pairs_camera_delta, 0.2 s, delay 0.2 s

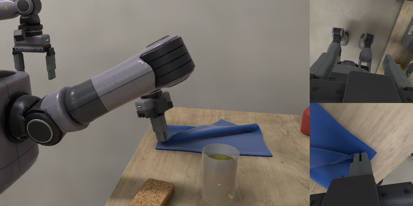R 22 97 948, 25 95 19, -78 32 -53, 3. L -371 -90 1019, 0 95 32, 98 6 -19, 94. Camera 426, 0 -95 -32

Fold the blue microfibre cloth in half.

R: position x=-2 y=+4 z=-1 rotation rx=+0.0 ry=+0.2 rz=+0.0 grip=+22 | L: position x=+0 y=+0 z=+0
